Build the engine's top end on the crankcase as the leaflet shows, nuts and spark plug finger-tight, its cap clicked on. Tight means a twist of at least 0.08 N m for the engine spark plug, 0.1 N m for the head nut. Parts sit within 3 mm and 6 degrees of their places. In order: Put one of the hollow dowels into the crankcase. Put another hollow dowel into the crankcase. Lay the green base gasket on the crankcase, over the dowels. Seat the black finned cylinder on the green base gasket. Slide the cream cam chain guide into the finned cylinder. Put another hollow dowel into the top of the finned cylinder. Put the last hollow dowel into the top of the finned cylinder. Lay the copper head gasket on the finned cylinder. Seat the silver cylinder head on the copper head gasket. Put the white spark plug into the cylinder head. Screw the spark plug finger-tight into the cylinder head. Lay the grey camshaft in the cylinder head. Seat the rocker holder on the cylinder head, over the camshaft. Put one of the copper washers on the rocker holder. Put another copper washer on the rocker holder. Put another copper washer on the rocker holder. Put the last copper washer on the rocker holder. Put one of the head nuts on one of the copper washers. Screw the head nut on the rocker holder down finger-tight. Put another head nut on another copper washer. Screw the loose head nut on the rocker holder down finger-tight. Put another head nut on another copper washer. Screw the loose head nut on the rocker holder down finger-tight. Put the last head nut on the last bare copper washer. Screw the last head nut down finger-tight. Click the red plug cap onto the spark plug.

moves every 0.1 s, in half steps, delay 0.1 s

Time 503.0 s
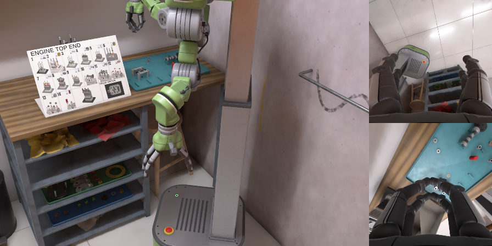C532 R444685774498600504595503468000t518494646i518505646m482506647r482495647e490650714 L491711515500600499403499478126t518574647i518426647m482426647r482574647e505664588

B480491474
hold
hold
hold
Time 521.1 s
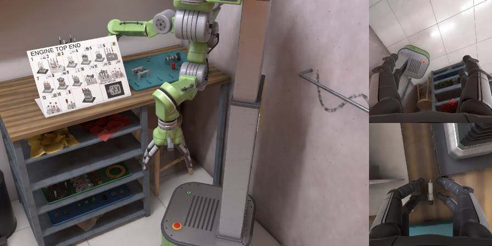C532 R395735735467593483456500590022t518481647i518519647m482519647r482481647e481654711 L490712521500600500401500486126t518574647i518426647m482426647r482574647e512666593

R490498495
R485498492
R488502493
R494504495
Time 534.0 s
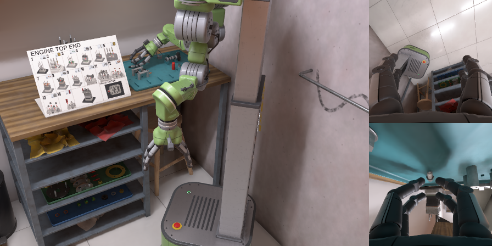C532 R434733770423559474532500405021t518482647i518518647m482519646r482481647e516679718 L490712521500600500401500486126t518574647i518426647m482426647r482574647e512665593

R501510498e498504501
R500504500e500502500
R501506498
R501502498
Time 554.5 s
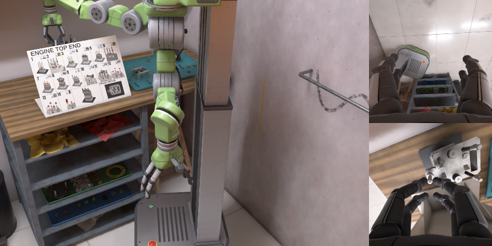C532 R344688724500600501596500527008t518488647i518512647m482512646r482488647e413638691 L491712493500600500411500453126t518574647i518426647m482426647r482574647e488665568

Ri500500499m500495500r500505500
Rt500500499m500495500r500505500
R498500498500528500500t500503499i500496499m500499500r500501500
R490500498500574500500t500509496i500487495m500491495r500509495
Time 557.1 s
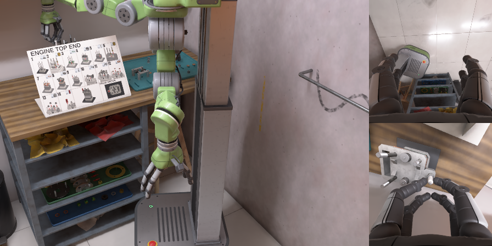C532 R339689732500600500437500422011t518486647i518513647m482509646r482492646e408628696 L491712493500600500411500453126t518574647i518426647m482426647r482574647e488664569

Rt500499500
Ri500501500m500504500r500495500
R502498496500490500500r500495500
R499498490500450500500m500504501
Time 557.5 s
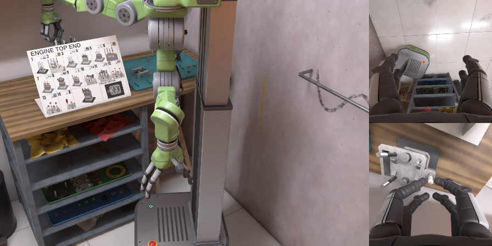C532 R339689732500600500438500422015t518485647i518515646m482512646r482489646e408628696 L491712493500600500411500453126t518574647i518426647m482426647r482574647e488664569

R497498484500410500500r500497501
R499498482500392500500
R501498480500390500500
R505498480500388500500
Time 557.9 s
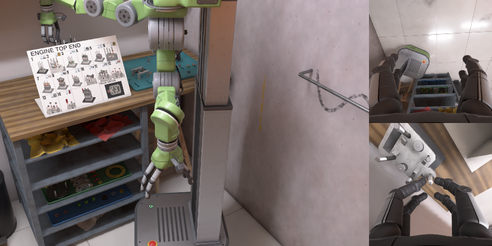C532 R339689729500600500496500400015t518485647i518515647m482515647r482485647e407631695 L491712493500600500411500453126t518574647i518426647m482426647r482574647e488664569

R507496482500388500500
R513498485500388500500
R515498487500388500500
R517498487500388500500
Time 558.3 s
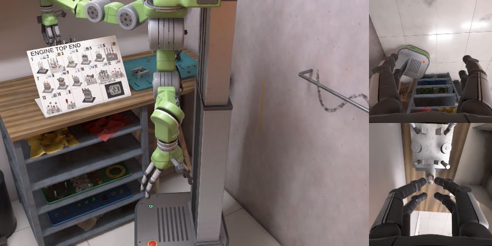C532 R340689726500600500571500429015t518485647i518515647m482515647r482485647e408637693 L491712493500600500411500453126t518574647i518426647m482426647r482574647e488664569

R518496491500388500500
R520498495500390500500
R518500499500400498500
R512500501500438498500i500501500
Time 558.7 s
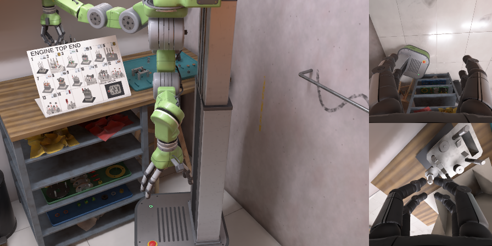C532 R343688724500600500600500503014t518485647i518515647m482515647r482485647e411643692 L491712493500600500411500453126t518574647i518426647m482426647r482574647e488664569

R506498498500478500500
hold
R502498498
Rt501504500i500497500m500496500r500504500
Rt501505500i500495500m500495500r500506500
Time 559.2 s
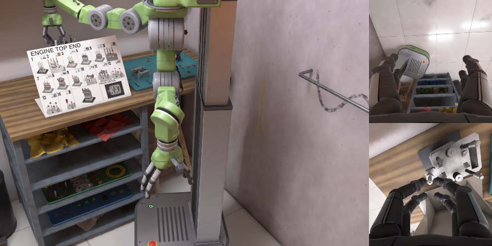C532 R344689724500600500598500521015t518485647i518515647m482515647r482485647e411645692 L491712493500600500411500453126t518574647i518426647m482426647r482574647e488664569

Rt500505500m500495500
Rt500501500i500495500m500495500r500506500
Ri500499500m500495500r500506500
Rm500495500r500506500
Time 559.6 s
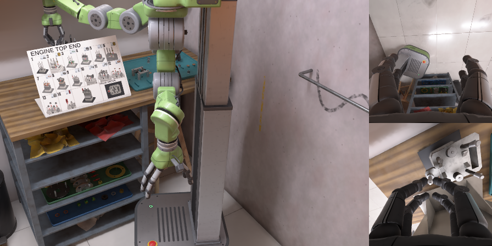C532 R344689724500600500598500521008t518488647i518512647m482510647r482490647e411645692 L491712493500600500411500453126t518574647i518426647m482426647r482574647e488664569

Rt500503499i500496499m500498499r500502499
Rt500510496i500487495m500490495r500510494
R500498498500510500500t500515493i500479490m500482490r500518489
R494498498500550500500t500518492i500476488m500479488r500521488
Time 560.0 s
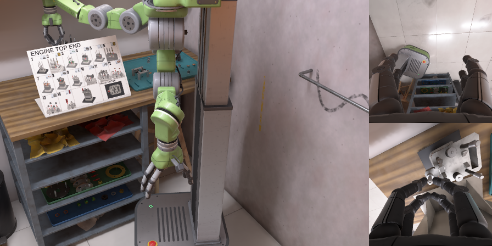C532 R344689724500600500598500521007t518488647i518511647m482507646r482494647e411645692 L491712493500600500411500453126t518574647i518426647m482426647r482574647e488664569

R488498499500590500500t500517492
R486498501500608500500
R488496505500610502500i500476488
R490496507502610502500
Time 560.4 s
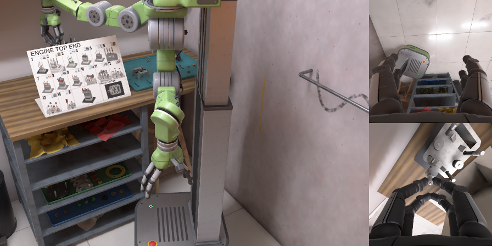C532 R341689725501600500594499467005t518490646i518510647m482506645r482495645e410640692 L491712493500600500411500453126t518574647i518426647m482426647r482574647e488664569

R491498512502612500500
R493498514500612500500
R497496514500612502500
R501496516502612502500
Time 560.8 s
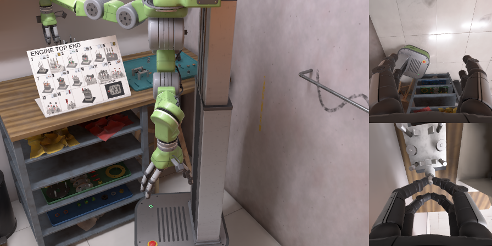C532 R339689727501600500540500408004t518490646i518510647m482506645r482495645e408633694 L491712493500600500411500453126t518574647i518426647m482426647r482574647e488664569

R503498516502612500500
R507498514500612500500
R509496512500600502500
R508496506500560502500
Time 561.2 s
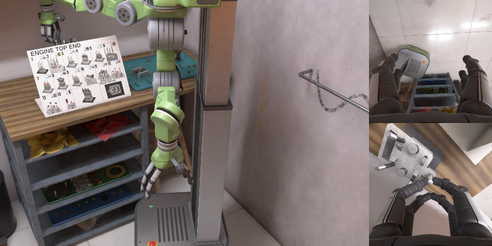C532 R339689731501600500460500408004t518490646i518510647m482506645r482495645e407626695 L491712493500600500411500453126t518574647i518426647m482426647r482574647e488664569

R504498502500522500500
hold
hold
Rt500511495i500483492m500485493r500515493
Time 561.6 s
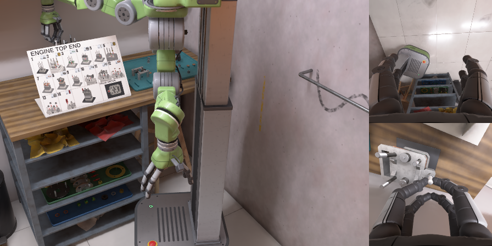C532 R339689732500600500437500422004t518490646i518510647m482506645r482495645e408625696 L491712493500600500411500453126t518574647i518426647m482426647r482574647e488664569

Rt500503499i500495498m500496498r500504498
R504498498t500499500i500501500m500501500r500499500
Rt500499500i500501500m500501500r500499500
Rt500498500i500501500m500502500r500498500
Rt500498500i500502500m500502500r500498500
Rt500496500i500504500m500505500r500494500
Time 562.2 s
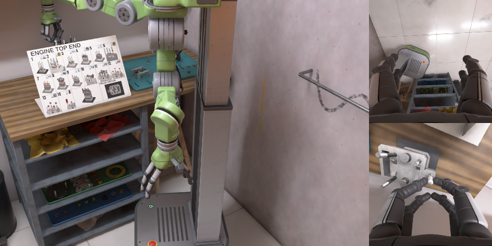C532 R339689732500600500437500422010t518487647i518513647m482508646r482493646e408625696 L491712493500600500411500453126t518574647i518426647m482426647r482574647e488664569

Ri500504499m500506500r500493500
R502496498t500499500i500502500r500493501
hold
R502496496502490500500m500502501
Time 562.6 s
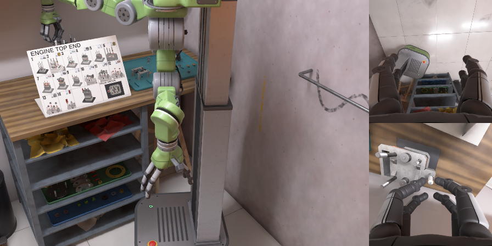C532 R339689732500600500437500422016t518484647i518516647m482514646r482486646e408625696 L491712493500600500411500453126t518574647i518426647m482426647r482574647e488664569

R499498490500450500500i500499500r500499500
R497498486500410500500
R497498482500392500500
R501498480500388500500
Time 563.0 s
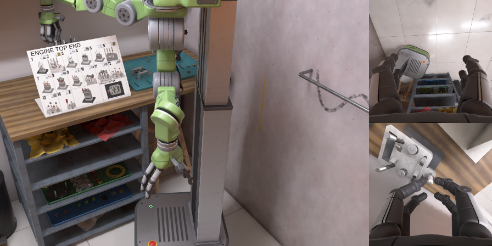C532 R339689730500600500477500403015t518485647i518516647m482515647r482485647e407627695 L491712493500600500411500453126t518574647i518426647m482426647r482574647e488664569

R505498480500388500500
R509498482500390500500
R513498485500390500500
R515498487500388500500
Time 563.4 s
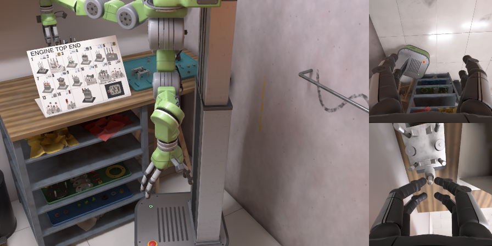C532 R339689726500600500555500416015t518485647i518515647m482516647r482485647e408633693 L491712493500600500411500453126t518574647i518426647m482426647r482574647e488664569

R517500487500388500500
R518498491500388498500
R518498495500388498500
R518498497500398500500
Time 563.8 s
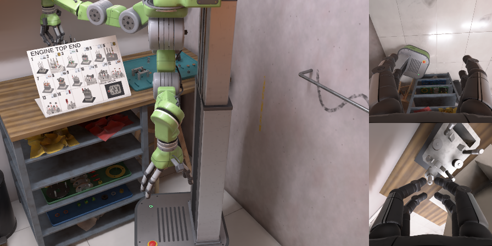C532 R342688724500600501599500484014t518485647i518515647m482515647r482485647e411639691 L491712493500600500411500453126t518574647i518426647m482426647r482574647e488664569

R514500499500438500500
R506498500
hold
hold
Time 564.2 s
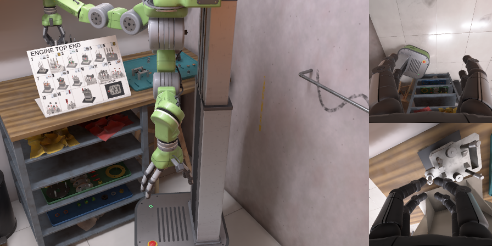C532 R344689724500600501598500521014t518485647i518515647m482515647r482485647e412643691 L491712493500600500411500453126t518574647i518426647m482426647r482574647e488664569

Rt500504500i500496500m500496500r500503500
Rt500506500i500494500m500494500r500505500
hold
Rt500501500m500494500r500505500
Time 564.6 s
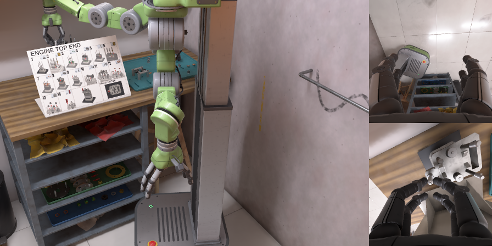C532 R344689724500600501598500521008t518488647i518512647m482512647r482488647e412642691 L491712493500600500411500453126t518574647i518426647m482426647r482574647e488664569

Rt500500499i500499499m500494500r500505500
Rm500494500r500505500
R502498498500510500500r500505500
R494498498500550500500t500508497i500489496m500492496r500508496
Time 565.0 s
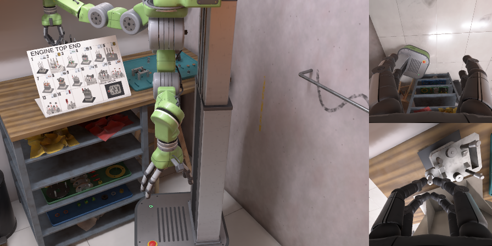C532 R344689724500600501598500520009t518487647i518512647m482506647r482492647e412642691 L491712493500600500411500453126t518574647i518426647m482426647r482574647e488664569

R488498499500590500500t500514494i500480491m500484490r500516491
R486498501500608500500t500518492i500475488m500478486r500521487
R488496505500612502500
R490496507502612502500
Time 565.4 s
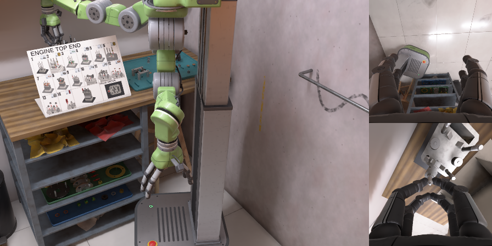C532 R341689725501600500590499457004t518490646i518510646m482505646r482494646e410638692 L491712493500600500411500453126t518574647i518426647m482426647r482574647e488664569

R491496512502612500500
R493496512500610500500
R497496514500610502500e492486510 Le500498500
R499496516502612502500e498494510
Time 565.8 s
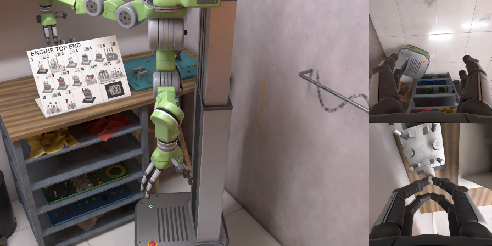C532 R339689727501600500531500405004t518490646i518510647m482505646r482494645e408630693 L491712493500600500411500453126t518574647i518426647m482426647r482574647e488664569

R503496516502612502500e498496510
R507498514500612500500e501492510
R509498512500602500500e500504508 Le500498500
R508498506500562500500e502506504
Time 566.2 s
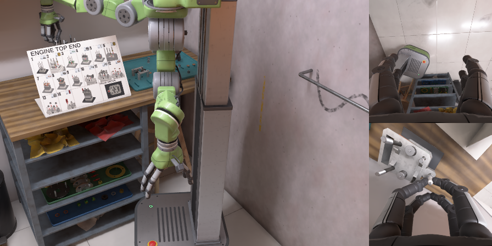C532 R339689731500600500452500412004t518490646i518510647m482505646r482494645e408629695 L491712493500600500411500453126t518574647i518426647m482426647r482574647e488664569

Re502502502
hold
R504496498500500500500
hold
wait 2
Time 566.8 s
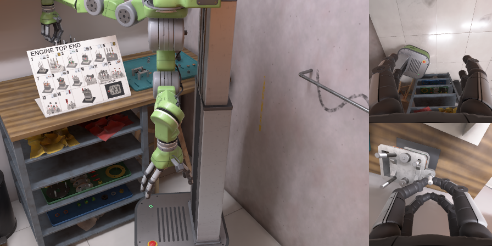C532 R339689732500600500437500422004t518490646i518510647m482505646r482494645e408630696 L491712493500600500411500453126t518574647i518426647m482426647r482574647e488663569

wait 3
Rt500511495i500483492m500485492r500514493
Rt500503499i500495498m500496498r500504498
R504496498t500499500i500501500m500501500r500499500
Rt500499500i500501500m500501500r500499500
Rt500498500i500501500m500502500r500499500
Rt500498500i500502500m500502500r500498500
Rt500496500i500504500m500506500r500494500
Rt500497500i500503499m500507500r500494500
Rr500494500
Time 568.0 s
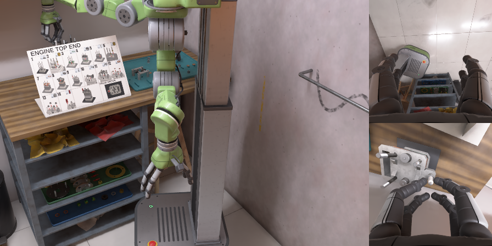C532 R340689732500600500437500422014t518485647i518515647m482510646r482489646e408630696 L491712493500600500411500453126t518574647i518426647m482426647r482574647e488663569

Rm500504501
R502496496500490500500r500498501
R499496490500450500500
R497498486500410500500m500501500
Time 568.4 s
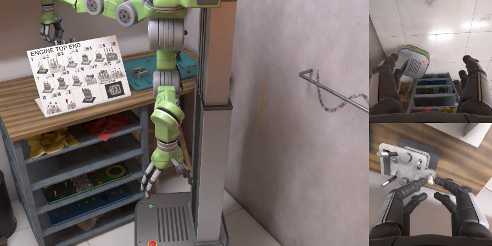C532 R339689731500600500443500418016t518484647i518516646m482515647r482485646e408630696 L491712493500600500411500453126t518574647i518426647m482426647r482574647e488663569

R499498482500392500500i500499500
R501498480500390500500
R503498480500388500500
R509498482500388500500
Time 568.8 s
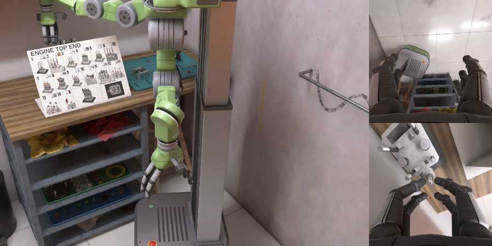C532 R339689728500600500517500401015t518484647i518515646m482515647r482484647e408633694 L491712493500600500411500453126t518574647i518426647m482426647r482574647e488663569

R513498483500388500500
R515498485500388500500
R517498489500388500500
R518498493500390500500
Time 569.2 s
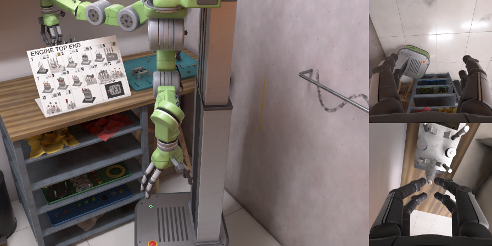C532 R341689725500600500584500445015t518484647i518515646m482516647r482484647e409640692 L491712493500600500411500453126t518574647i518426647m482426647r482574647e488663569

R520498495500388500500
R518498497500398500500
R512498501500438498500i500502501
R506498500
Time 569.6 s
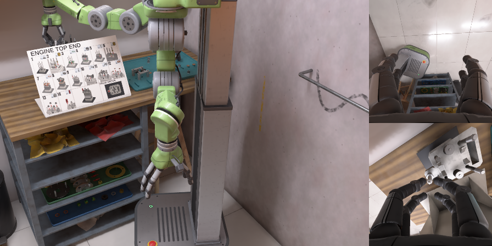C532 R344689724500600500598500518014t518484647i518514646m482516647r482484647e411645691 L491712493500600500411500453126t518574647i518426647m482426647r482574647e488663569

R502498498500498500500
R502500498
hold
Rt501504500i500496500m500496500r500504500
Rt501506500i500494500m500495500r500506500
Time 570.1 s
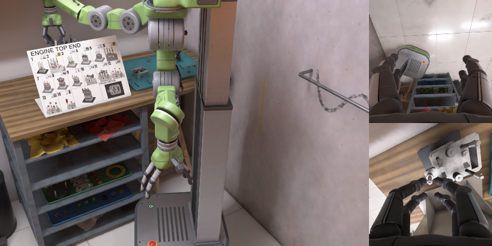C532 R344689724500600500598500521015t518484647i518515647m482516647r482484647e411646692 L491712493500600500411500453126t518574647i518426647m482426647r482574647e488663569

Rm500495500
Rt500501500i500494500m500494500r500506500
Ri500499499m500494499r500506499
Ri500499499m500494500r500506500
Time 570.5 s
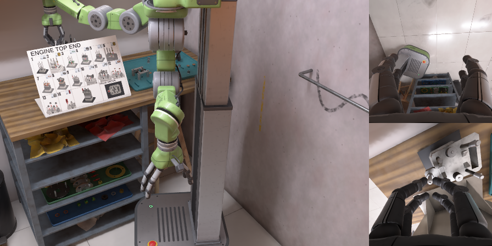C532 R344689724500600500598500521008t519488648i518511647m482510647r482490647e411645692 L491712493500600500411500453126t518574647i518426647m482426647r482574647e488663569

Rt500506498i500493497m500495498r500505498
Rt500512495i500484494m500488494r500512494
R502498498500510500500t500518492i500476489m500480488r500520488
R496498498500550500500t500518491i500475487m500479488r500521487
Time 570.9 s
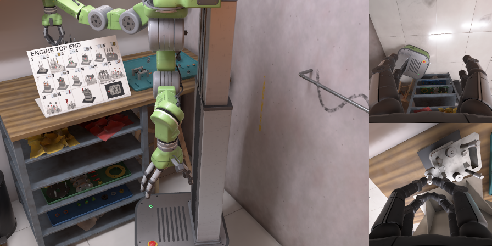C532 R344689724500600500598500521006t519488647i518510647m482506646r482494647e411646692 L491712493500600500411500453126t518574647i518426647m482426647r482574647e488663569

R488498499500590500500
R486496501500608500500i500477488
R488496505500612502500r500520489
R490498509502612502500
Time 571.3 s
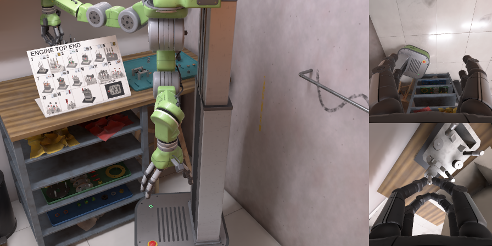C532 R342689724501600500594499467005t518489647i518509647m482505646r482495645e410641692 L491712493500600500411500453126t518574647i518426647m482426647r482574647e488663569

R491496512502612500500
R493496514500612500500
R497498516500612502500
R501496516502610502500
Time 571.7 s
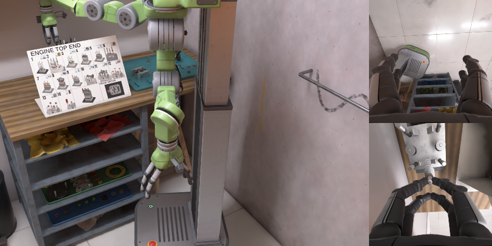C532 R339689727501600500540500408005t518489647i518509647m482505646r482495645e408634693 L491712493500600500411500453126t518574647i518426647m482426647r482574647e488663569

R505496516502610500500
R509498516500612500500
R511496515500602500500
R510496508500562500500
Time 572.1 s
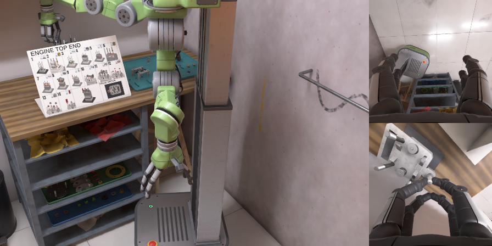C532 R339689730500600500460500408004t518489647i518509647m482505646r482495646e408628695 L491712493500600500411500453126t518574647i518426647m482426647r482574647e488663569

Re502528500
Re500536498
hold
hold
